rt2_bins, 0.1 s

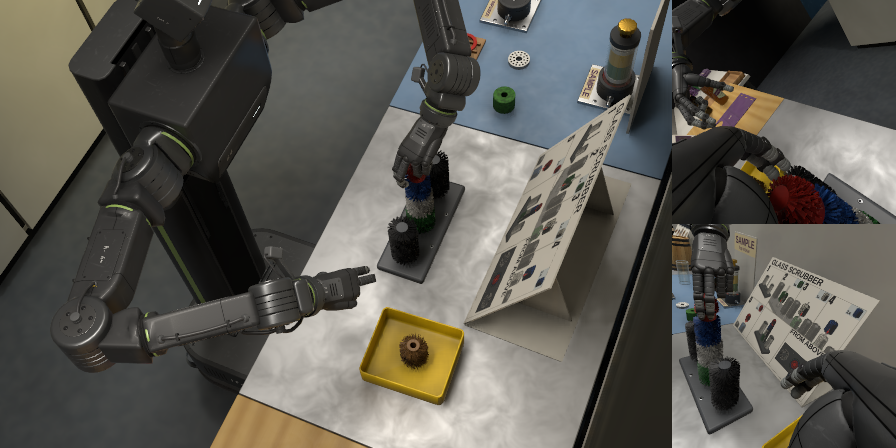R 436 -224 231, -27 42 -86, 84 55 1, 78, tips 12 -6 104, 20 85 105, 5 84 105, -8 34 55, -18 33 50. L 464 42 220, 0 0 -100, 32 95 0, 62, tips 12 -2 105, 20 -77 106, 5 -76 105, -8 -34 55, -18 -33 50. Base. Camera 889 -799 1555, -32 43 -84, 90 42 -13

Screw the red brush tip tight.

0 128 128 128 128 128 128 0 128 128 128 128 128 128 128 128 128 128 128 128 128 128 128 128 128 135 128 128 128 0 128 130 128 128 126 128 128 126 128 128 128 128 128 128 128 128 128 128
